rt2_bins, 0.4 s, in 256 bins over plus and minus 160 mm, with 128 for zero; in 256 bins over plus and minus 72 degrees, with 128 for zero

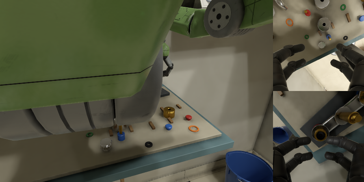R 628 -71 94, 0 0 -100, 48 88 0, 28, tips 19 -22 131, 18 22 131, -18 20 130, -18 -20 130. L 370 187 172, 0 1 -100, -49 -87 -1, 66, tips 18 46 146, 18 -36 137, -18 -36 137, -18 36 137. Base. Camera -35 187 336, 89 -21 -41, -24 -97 -3

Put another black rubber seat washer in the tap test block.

0 75 103 152 129 128 151 202 128 128 128 128 128 128 128 128 128 128 128 128 116 112 116 128 128 104 174 128 117 116 128 134 127 128 134 127 128 122 127 128 128 128
